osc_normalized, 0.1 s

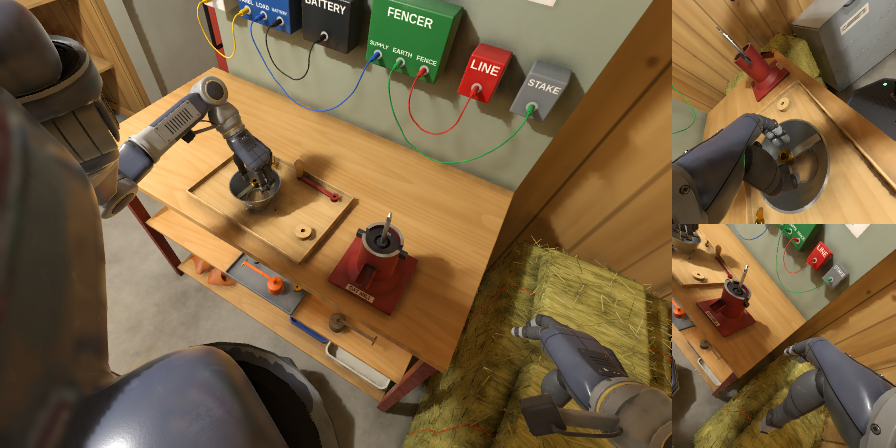R 410 -330 264, 0 0 -100, 77 64 0, 96, tips 15 -12 123, 21 106 124, 4 106 125, -13 107 122, -28 104 102. L 357 357 76, 0 0 -100, -29 96 0, 47, tips 15 -15 124, 24 -78 126, 6 -78 125, -10 -40 66, -22 -39 60. Base. Camera 128 -234 732, 39 44 -81, 79 -62 5

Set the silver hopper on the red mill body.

[0.000, 0.000, 0.000, 0.000, 0.000, 0.000, -1.00, 0.000, 0.000, 0.000, 0.000, 0.000, 0.000, 0.000, 0.000, 0.000, 0.000, 0.000, 0.000, 0.000, 0.000, 0.000, 0.000, 0.000, 0.000, 0.000, 0.000, 0.000, 0.15, 0.000, 0.000, 0.000, 0.000, 0.025, 0.000, 0.000, 0.019, 0.000, 0.000, 0.000, 0.000, 0.000, 0.000, 0.000, 0.000, 0.000, 0.000]
